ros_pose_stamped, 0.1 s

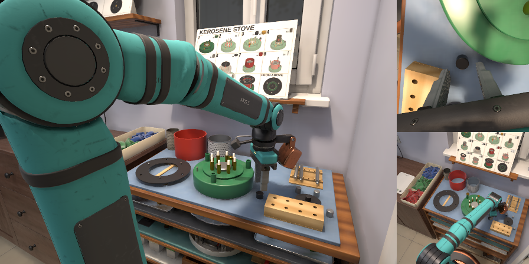R 527 -15 66, 1 0 -100, 72 69 1, 42. Camera -87 -268 449, 73 61 -31, 63 -78 -3
pose: {position: {x: 0.5275, y: -0.0152, z: 0.0663}, orientation: {x: 0.394, y: 0.919, z: 0.002, w: 0.002}}
gripper: {position: 0.0417}

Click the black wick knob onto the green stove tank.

pose: {position: {x: 0.5275, y: -0.0159, z: 0.0553}, orientation: {x: 0.394, y: 0.919, z: 0.002, w: 0.002}}
